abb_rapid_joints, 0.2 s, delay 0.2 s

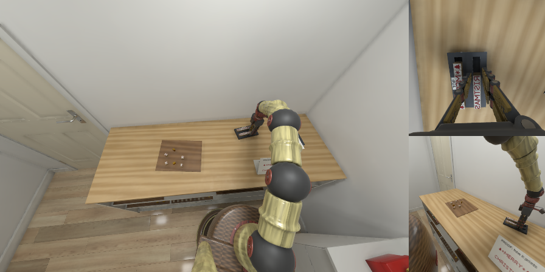R joints -1 55 23 52 0 49 -121, 788 10 894, 0 0 -100, -85 -52 0, 28. Torso joints 355. Base. Camera 51 210 1833, 53 14 -84, 26 -96 0
MoveAbsJ [-0.6,55.5,23.2,52.3,0.2,48.9,-121.0], vmax, fine, tool0;
g_MoveTo 28.3;
Set_torso [355.0];
Set_base [0.0,0.0,0.0];

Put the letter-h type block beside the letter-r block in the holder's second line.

MoveAbsJ [-1.7,51.8,24.0,55.1,0.1,48.9,-120.9], vmax, fine, tool0;
Set_base [0.0,0.2,0.0];
